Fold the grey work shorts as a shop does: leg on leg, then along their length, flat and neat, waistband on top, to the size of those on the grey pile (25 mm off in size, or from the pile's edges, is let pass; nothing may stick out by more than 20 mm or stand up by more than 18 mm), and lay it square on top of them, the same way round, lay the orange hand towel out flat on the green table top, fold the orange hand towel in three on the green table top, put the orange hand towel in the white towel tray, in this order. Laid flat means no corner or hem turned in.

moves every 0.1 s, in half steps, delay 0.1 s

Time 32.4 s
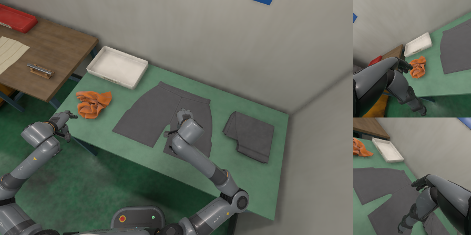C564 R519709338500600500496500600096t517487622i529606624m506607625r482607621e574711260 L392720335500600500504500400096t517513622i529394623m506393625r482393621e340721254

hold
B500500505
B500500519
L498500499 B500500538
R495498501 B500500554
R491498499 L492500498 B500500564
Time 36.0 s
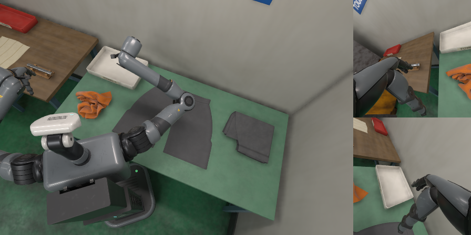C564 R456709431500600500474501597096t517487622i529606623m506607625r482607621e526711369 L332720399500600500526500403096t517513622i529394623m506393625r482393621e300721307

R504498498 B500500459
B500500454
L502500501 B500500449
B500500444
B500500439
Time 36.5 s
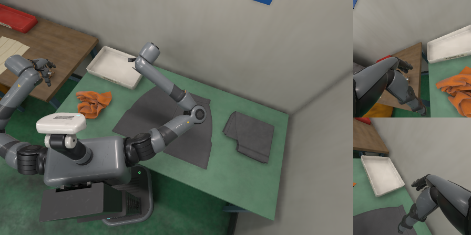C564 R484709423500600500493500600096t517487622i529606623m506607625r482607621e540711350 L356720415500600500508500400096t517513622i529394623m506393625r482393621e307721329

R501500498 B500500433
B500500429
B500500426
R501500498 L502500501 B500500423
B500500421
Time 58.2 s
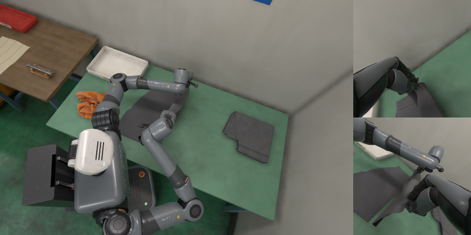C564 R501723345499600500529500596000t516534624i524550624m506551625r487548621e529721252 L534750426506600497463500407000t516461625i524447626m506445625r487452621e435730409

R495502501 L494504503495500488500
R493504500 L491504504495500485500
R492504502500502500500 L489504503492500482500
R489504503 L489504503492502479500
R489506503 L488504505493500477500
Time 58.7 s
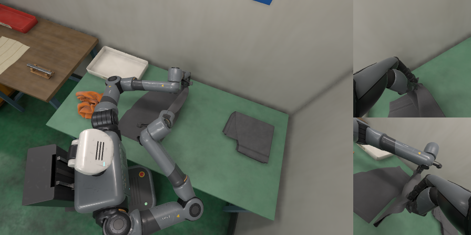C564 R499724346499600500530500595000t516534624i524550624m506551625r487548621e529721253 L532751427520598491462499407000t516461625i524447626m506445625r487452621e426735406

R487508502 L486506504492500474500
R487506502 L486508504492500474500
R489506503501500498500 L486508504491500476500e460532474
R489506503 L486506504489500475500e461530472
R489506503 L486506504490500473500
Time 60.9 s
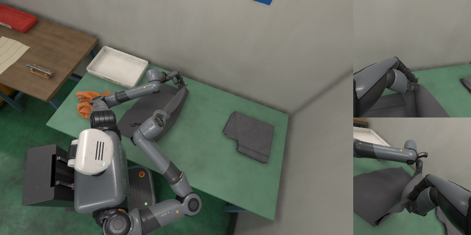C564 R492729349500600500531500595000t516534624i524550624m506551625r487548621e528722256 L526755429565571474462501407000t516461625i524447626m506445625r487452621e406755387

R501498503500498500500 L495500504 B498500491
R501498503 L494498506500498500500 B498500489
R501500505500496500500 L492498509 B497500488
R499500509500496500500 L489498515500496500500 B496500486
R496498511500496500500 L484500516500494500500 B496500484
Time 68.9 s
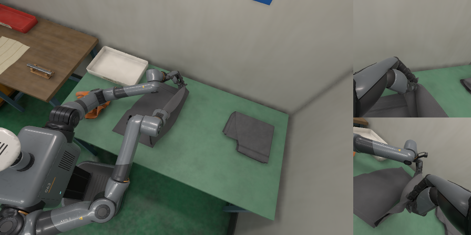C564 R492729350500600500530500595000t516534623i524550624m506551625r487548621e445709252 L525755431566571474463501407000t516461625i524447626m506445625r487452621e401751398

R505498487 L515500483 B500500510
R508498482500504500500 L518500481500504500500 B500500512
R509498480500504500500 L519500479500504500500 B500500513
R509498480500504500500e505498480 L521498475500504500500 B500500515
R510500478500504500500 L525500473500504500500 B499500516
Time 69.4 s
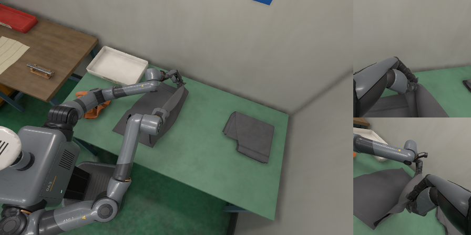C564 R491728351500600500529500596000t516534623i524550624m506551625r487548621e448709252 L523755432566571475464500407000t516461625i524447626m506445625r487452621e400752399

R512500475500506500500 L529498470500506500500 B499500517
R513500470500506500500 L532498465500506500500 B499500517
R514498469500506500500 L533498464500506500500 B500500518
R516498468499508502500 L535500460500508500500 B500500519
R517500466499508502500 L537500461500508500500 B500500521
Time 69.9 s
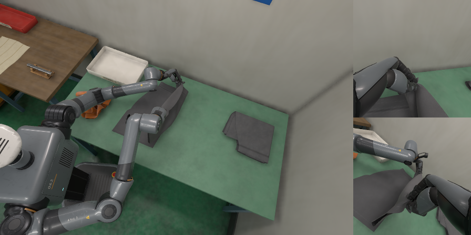C564 R490728352501600500528500596000t516534623i524550624m506551625r487548621e452711252 L522755434566571476465500406000t516461625i524447626m506445625r487452621e399751399

R517500466500506500500 L538500459500508500500 B499500522
R517498466500508500500 L539498458500508500500 B499500523
R518498462500508500500 L541498454500508500500 B499500523
R520498458500508500500 L544500452500508500500e530496492 B499500523
R522498458500510500500 L549500448500508500500e533494491 B499500523
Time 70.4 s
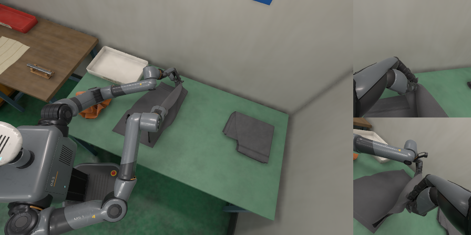C564 R490728353500600500527500596000t516534623i524550624m506551625r487548621e456713252 L520755435566571476466500406000t516461625i524447626m506445625r487452621e397751400

R522500458500510500500 L548498449499510497500 B500500524
R521500457500508500500 L548500449499510497500 B500500525
R522500458499508502500 L548500449500510500500 B499500525
R522498458499510502500 L549500448500510500500 B499500525
R521498457500510500500 L550498446500510500500 B499500525
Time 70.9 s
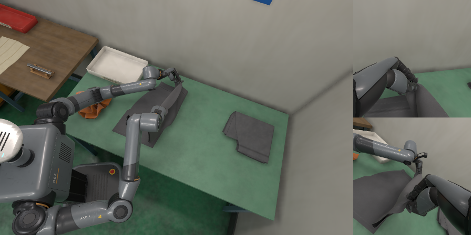C564 R490728354500600500527500596000t516534623i524550624m506551625r487548621e461716252 L520755436567571476466500406000t516461625i524447626m506445625r487452621e396750400

R522498455498510499500 L550500446500508500500 B499500525
R523500456498510499500 L550498446500508500500 B500500524
R523500456500510500500 L550500446500510500500 B500500525
R523500456500510500500 L551498449500510500500 B499500524
R521500457499508502500 L549500448500510500500e535490488 B499500524
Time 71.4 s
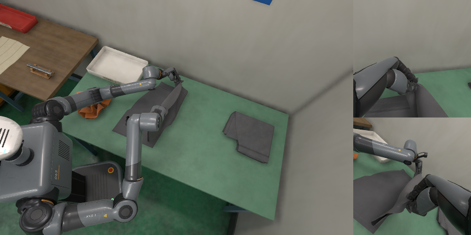C564 R490728354500600500527500596000t516534623i524550624m506551625r487548621e465718252 L520755436566571476466500406000t516461625i524447626m506445625r487452621e397749398

R519498456499508502500 L549498448501510498500e534490490 B499500523
R521498457500510500500 L549498448501510498500 B500500523
R522500458500510500500 L547500451500508500500 B500500522
R523498460500508500500 L547498451500508500500 B499500521
R520500461500508500500 L544500452500508500500 B499500520
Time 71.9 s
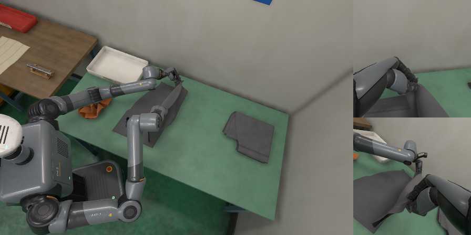C564 R490729354500600500527500596000t516535623i524550624m506551625r487548621e468721251 L521755436567571476466500406000t516461625i524447626m506446625r487452621e397747397

R518498462500508500500e503498467 L541498454500508500500 B500500519
R518498462498508499500 L540498456500508500500 B500500518
R517500466499508502500 L540500459500508500500 B499500517
R516500468499508502500 L539500460500508500500 B499500516
R515498470500506500500 L534498462500508500500 B500500515
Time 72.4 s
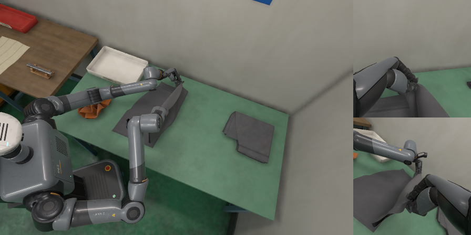C564 R490729353500600500528500596000t516535623i524550624m506551625r487548621e471721250 L522755434566571476465500406000t516461625i524447626m506446625r487452621e397745395

R514498471500506500500 L532498465500506500500 B500500513
R513500473500506500500 L531500467500506500500 B499500512
R512500475500506500500 L527500469 B499500511
R509498477 L523498472501504498500 B500500510
R508498479500504500500 L521498475501504498500 B500500508
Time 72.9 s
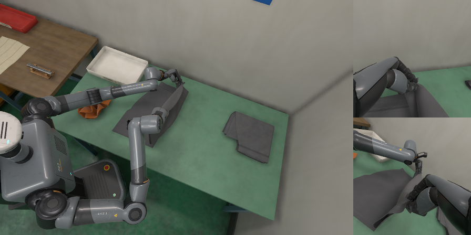C564 R491728351500600500528500596000t516535623i524550624m506551625r487548621e473722249 L523755433566571475465500406000t516461625i524447626m506446625r487452621e398743393

R508500482 L521500480500504500500 B500500506
R509500484500504500500 L517500482500504500500 B500500505
R505498487i499484493 L514498485 B500500504
R503498490498502499500 L509500489500502500500
R502498492 L508498491
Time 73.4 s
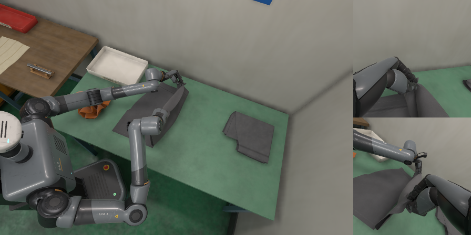C564 R492728350500600501529499596000t516534624i524549624m506551625r487548621e473723248 L525755431566571475464501407000t516461625i524447626m506446625r487452621e400742392

R501500494500502500500 L507500492
R501500494m500488495 L504500493500502500500e500496504
L503498495
Rm500488494 L500496500
Rt504531487
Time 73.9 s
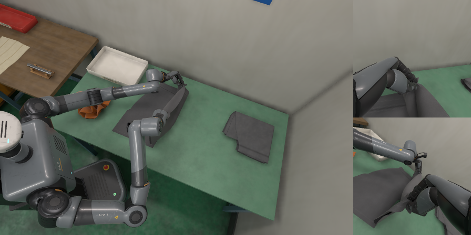C564 R492728349500600500530500595000t516534624i524549624m506550626r487548621e473723247 L526755429566571474462500407000t516461625i524447626m506446625r487452621e400741392

hold
hold
Ri499483492
hold
hold
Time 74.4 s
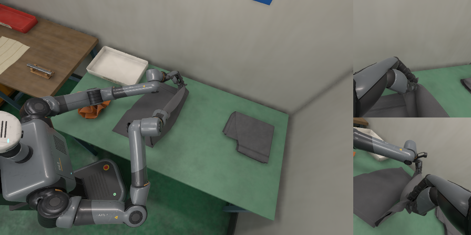C564 R492728349500600500531500595000t516535624i524549624m506550626r487548621e473723247 L526755429566571474462500407000t516461625i524447626m506446625r487452621e400741392

hold
hold
R496500500499500497500
R493502500499500495500 L497500501499500497500
R493502500497500494500 L497502501
R493502500497500494500 L496502502499500497500
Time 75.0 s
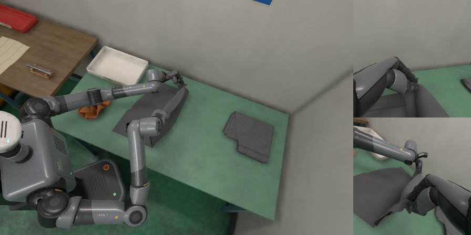C564 R491729349503600499531500595000t516535624i524549624m506550626r487548621e473723247 L526755429566570473462500407000t516461625i524447626m506446625r487452621e400742392

R492504502498502492500 L497502501499500497500
R490504501496502491500 L495502501498500496500
R488504500497500489500 L495502501498500496500
R487504502495500488500 L496502502499500495500
R486508501495500488500 L496502502499500495500
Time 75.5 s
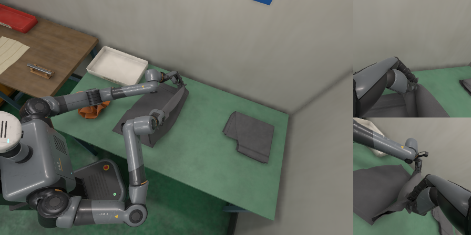C564 R489730349513599495531500595000t516535624i524549624m506550626r487548621e473722248 L525755430569567472462500407000t516461625i524447626m506446625r487452621e398744392

R485506503495500485500 L495504501499500495500
R485510503493502484500 L494506503499500495500
R482508503494502483500 L494506503497500494500
R480510502492502482500 L493504505497500494500
R478512501493502480500 L491506504498500492500
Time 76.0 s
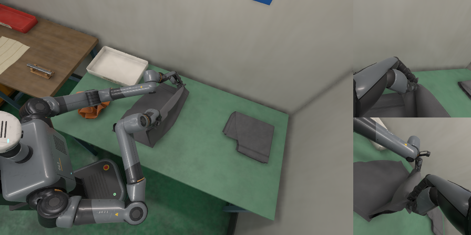C564 R486732350526596490532501595000t516535624i524549624m506550626r487548621e473721250 L524757431572563471462500407000t516461625i524447626m506446625r487452621e395746392

R479514504492502479500 L491506504498500492500
R476514505490500478500 L492506502496500491500
R476516505491500476500 L491506504496500491500
R476516505492502474500 L491508504496500491500
R476516505491502476500 L493508505496500491500
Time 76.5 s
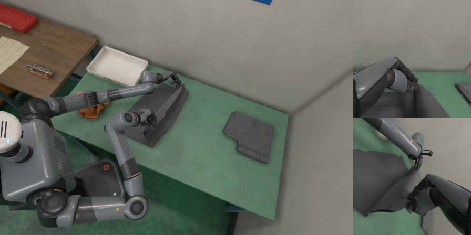C564 R481736351545588482534502594000t516535624i524549625m506550626r487548621e474720254 L521758432577556469462500407000t516461625i524447626m506446625r487452621e392750392

R476518505491502476500 L493508505496500491500
R476518505491502476500 L491508504498500492500
R476518505491500476500 L491508504498498492500
R476518505493500477500 L493504505496500491500
R479518504493502477500 L491506504496500491500
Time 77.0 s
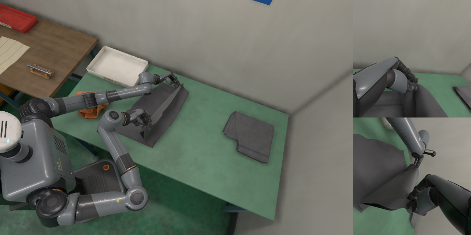C564 R475741352565572474535502594000t516535624i524550625m506551626r487548621e473719261 L519760433581548467462500407000t516461625i524447626m506446625r487452621e389753391

R481518505493502477500 L491506504498500492500
R481518505492500479500 L494506503497500494500
R483516506493500480500 L494506503497500494500
R484514504494502483500 L494506503497500494500
R485514503495502485500 L494504503497500494500
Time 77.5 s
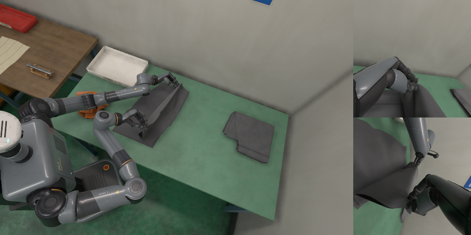C564 R471745353576557470536501593000t516535624i524550625m506551626r487548621e471719269 L517762433584542466462500407000t516461625i524447626m506446625r487452621e386755391

R486514504495500485500 L495504504499498495500
R486512504495500485500 L496504502499498495500
R489510503495500488500 L497504501499500495500
R490510501497500489500 L497502501
R492510502496502491500 L496504502498500496500
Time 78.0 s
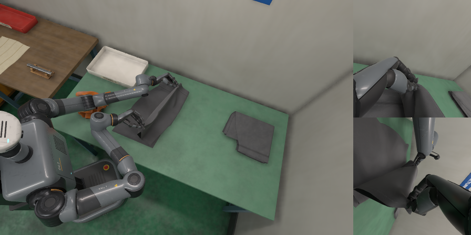C564 R468748354583546467537500593000t516535624i524550625m506551626r487548621e470719274 L516763434586537465463500407000t516461625i524447626m506446625r487452621e385757390

R492508502496502491500
R493506500497500494500 L497502501499500497500
R495504501497500494500 L497502501499500497500
R495506501497500494500 L497502501499500497500
hold
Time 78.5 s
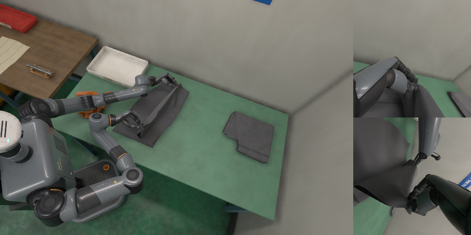C564 R466749355586538465537500593000t516535624i524550625m506551626r487548621e468719278 L516763434587535465462500407000t516461625i524447626m506446625r487452621e384757390

Lt505467485
hold
hold
hold
hold
Le490488522
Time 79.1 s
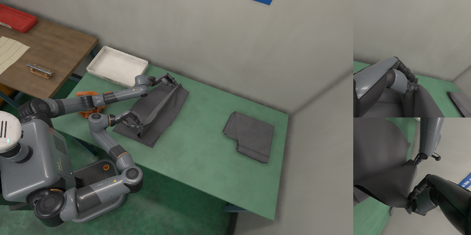C564 R466750355586537465537500593000t516535624i524550625m506551626r487548621e468719278 L516763434587534465462500407000t516461625i524447626m506446625r487452621e384757390

L502498501e481474540
Le482470543
L499498502e485470538
Le487468534
Le489468531
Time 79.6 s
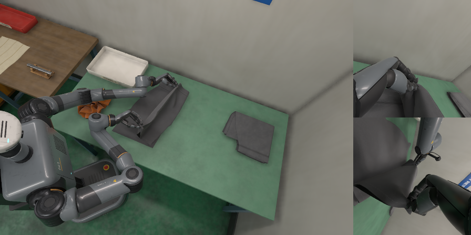C564 R466750355586537465537500593000t516535624i524550625m506551626r487548621e468719278 L516763434587534465462500407000t516461625i524447626m506446625r487452621e380750400

L499498502e494470526
Le496472523
Le498474520
Le499474518
Le500476516
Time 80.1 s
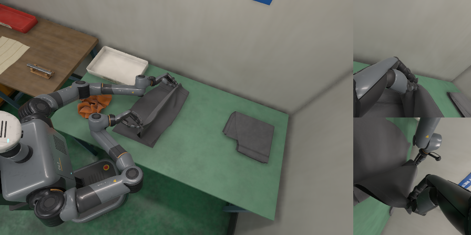C564 R466750355586537465537500593000t516535624i524550625m506551626r487548621e468719278 L516763434587534464462500407000t515461625i524447626m506446625r487452621e379743405

Le502480513
hold
hold
hold
R493502500 L498498503
R489506503 L495500504
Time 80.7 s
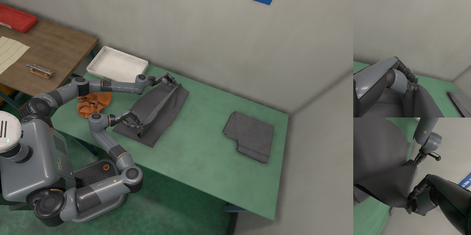C564 R466750355586538465537500593000t516535624i524550625m506551626r487548621e468719278 L515763434587534464462500407000t515461625i524447626m506446625r487452621e379740407

R486508504 L493502505
R484508504502500501500 L491504504502498501500
R481512505 L491506504
R478514506 L490506506501500503500
R475516506 L487508506501500503500
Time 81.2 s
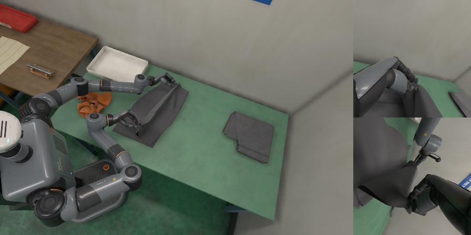C564 R461753357586538466537500593000t516535624i524550625m506551626r487548621e466721281 L513765436586536465462500407000t515461625i524447626m506446625r487452621e376741408

R470520508501500503500e485508521 L483508509
R466524510e486494529 L481512510502500504500e486508501
R463526511e484472539 L482510511502500504500
R462528513e482464543 L481514510502498504500
R461530512501500503500e481474537 L480514511502498504500
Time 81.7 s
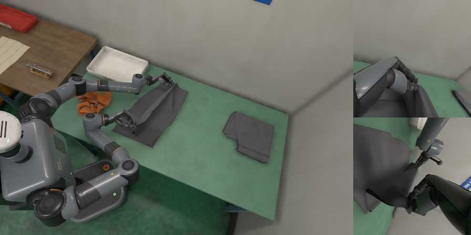C564 R453759360585539466537500593000t516535624i524550625m506550626r487548621e462718290 L508768438586539466463500407000t515461625i524448625m506446625r487452621e372742408

R461530512501500505500e476494533 L480514511
R461532512e475508527 L481514510501500505500e486504501
R463532511501500505500e475516523 L482514511e487502502
R466530510501500505500 L482516511501498505500e489500503
R469530510501500505500 L483516509501498505500e489500503
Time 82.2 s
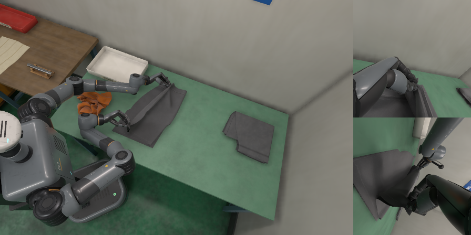C564 R444768364584543466538499593000t516536624i524551625m506550626r487548621e455720297 L503772440584543466463500407000t515461625i524448625m506446625r487452621e368742409

R472528509501500505500 L486512508502500504500e491498504
R475524506 L489510507502500504500
R478520506501500503500 L491510508
R482516503501498503500 L493506508502498501500
R485514503500498504500 L494506506501498503500
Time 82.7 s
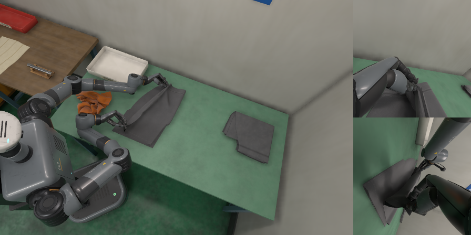C564 R438774366583545467537499593000t516536624i524551625m506550626r487548621e451724300 L500775442583545467463500407000t513461624i524449625m506445625r487452621e366742410

R487514502501500503500 L495504504
R487512502501500503500 L495502504502500501500
hold
L500500504
hold
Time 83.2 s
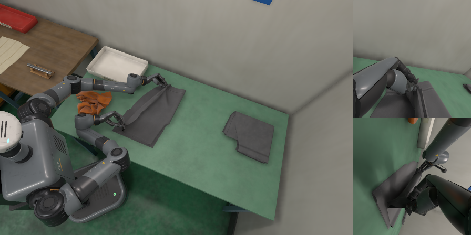C564 R436776367582547467537499593000t516536624i524551625m506550626r487548621e450725301 L499777442582546467462500407000t513461624i524449625m506445625r487452621e366741410

hold
R494504499 L498500503502498501500
R491508499501500503500 L495504504
R488512500 L490508506501498503500
R487514502500500504500 L488510505501498503500
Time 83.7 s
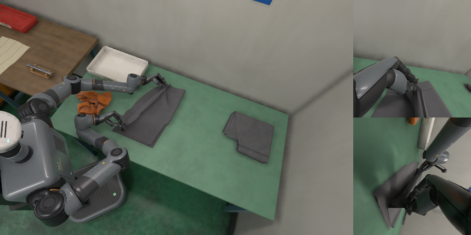C564 R436777367582547468537499593000t516536624i524551625m506550626r487548621e449726301 L498777442582547467462500407000t513461624i524449625m506445625r487452621e365741410

R485516503500500504500 L487512506501498503500
R485516503500500504500 L487512506502500504500
R487512502 L490508506
R490508501501500503500 L494506503501498503500
hold
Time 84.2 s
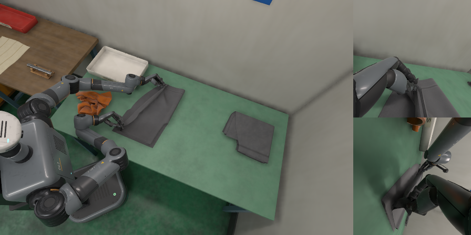C564 R433781368581549467537500593000t516536624i524551625m506550626r487548621e447728302 L495780444581550468463500407000t513461624i524449625m506445625r487452621e363741411

R495502497
hold
hold
L500500500500500500500
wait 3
L500498504
R498500496t503522491i499489495m500495496r500505501 Lt506477490i499510495m500503497r500495500
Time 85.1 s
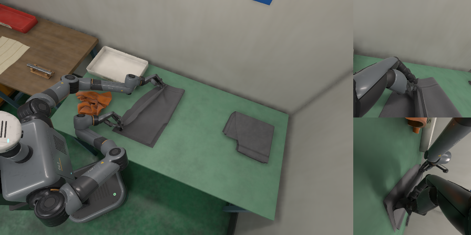C564 R432781368580550468537500593000t516536624i524551625m506550626r487548621e447728302 L495781443580550468463500407000t513461624i524449625m506445625r487452621e363741411

Rt501500498i501510501m500511499r498520502 L500498504t504500498i501492500m500490500r499487501
R496500495t501482501i502523500m500522500r497529502 L500500504t504519500i502477500m500483500r498473500
R496500495t500476501i502521499m500525500r498519499 Lt504525500i502478500m500479500r498478500
Rm500516499 L502502501t502523500i502483499m500486500r499488499
Rt500492500i501508500m500508499r499505498 L502500501t500510499i501491499r499493499
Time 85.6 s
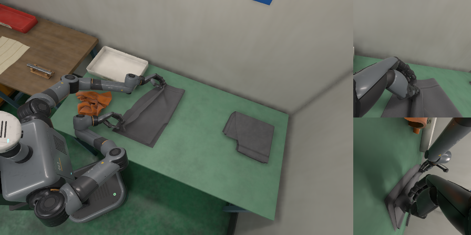C564 R432781367580550468537500593038t517519624i526573625m506574626r485573622e447729301 L495781444580550468463500407036t517479624i526428625m506426624r485427622e363741411

R498502499t500498500i500504500 L501500503i500496500
R498502499501500503500m500501500 L498500503
R496500500501500505500 L498500503502502501500
R493498500503500506500 L494500506502502504500
R488498500502500508500 L491500508502500504500
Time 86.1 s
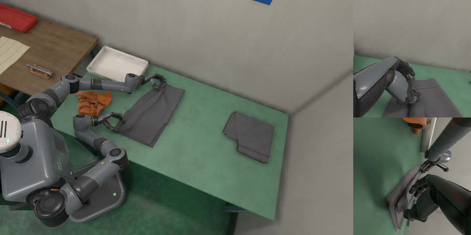C564 R431782367579553468537500593047t517515624i526578625m506578625r485578621e447729301 L494781446579552468462500407046t517485623i526422625m506422624r485422621e363740412

R481498501504500509500 L485500510502500504500
R476498502504500509500 L481500512501500505500
R475500504503500511500 L479500513501500505500
R477498503503500511500 L479498513501500505500
R477496503506500513500 L480496511504500509500
